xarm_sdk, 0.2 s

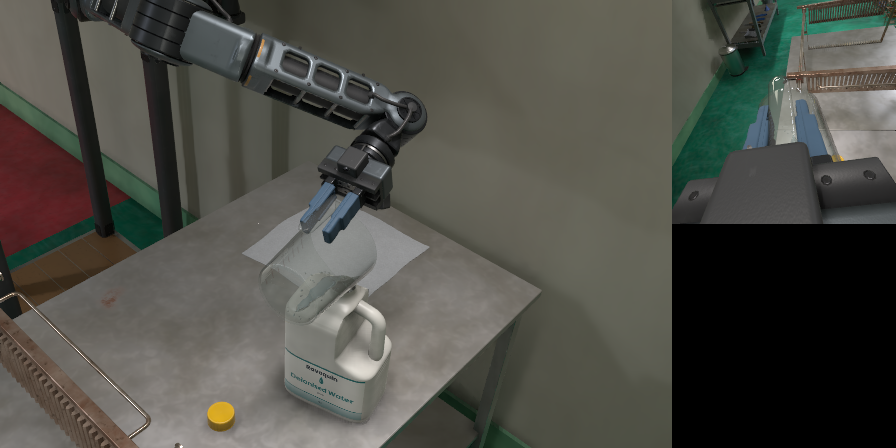R 994 -118 1123, 16 -93 -32, -98 -17 1, 26. Camera 1514 -700 1736, -51 60 -61, 74 67 5
arm.set_servo_cartesian([994.1, -118.0, 1123.4, 178.3, -71.4, -78.4])
arm.set_gripper_position(234)

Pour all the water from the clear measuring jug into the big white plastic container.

arm.set_servo_cartesian([993.3, -111.5, 1126.3, 178.9, -73.5, -79.0])
arm.set_gripper_position(0)
